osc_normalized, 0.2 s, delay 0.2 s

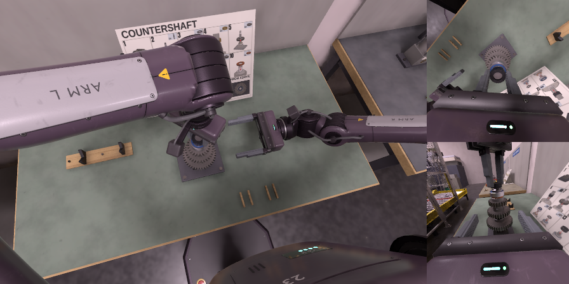R 412 -43 1016, 6 99 -8, 100 -6 0, 90. L 417 65 1078, 0 0 -100, 70 71 0, 34. Base. Camera 222 103 1577, 33 -13 -94, -26 -96 5

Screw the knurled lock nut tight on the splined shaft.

[0.000, 0.000, 0.000, 0.000, 0.000, 0.000, -0.64, 0.000, -0.002, -0.001, 0.001, 0.000, -0.621, 0.55, 0.000, 0.000, 0.000]
